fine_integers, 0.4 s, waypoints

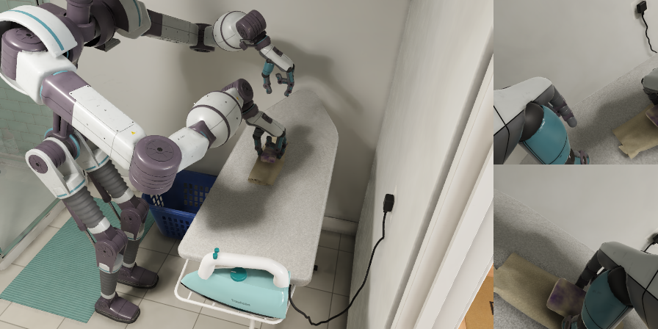R 664 108 920, 0 0 -100, 100 0 0, 29, tips 21 24 153, 22 91 155, 9 56 79. L 643 301 1069, 0 0 -100, -100 0 0, 27, tips 22 -25 153, 22 -91 154, 9 -54 93. Camera 911 -1093 1755, -22 78 -59, 96 27 1
66404,10756,91957,22236,22146,-8,2895,2093,2416,15298,2176,9110,15469,870,5593,7892,64276,30109,106889,22217,-22167,2,2721,2157,-2472,15309,2188,-9066,15441,883,-5400,9250

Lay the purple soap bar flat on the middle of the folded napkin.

66483,10912,90834,22235,22147,-10,1350,2164,3806,15091,2378,7746,15244,872,5603,7894,64271,30109,106893,22215,-22170,3,2707,2128,-2397,15362,2180,-8994,15439,804,-5400,9338
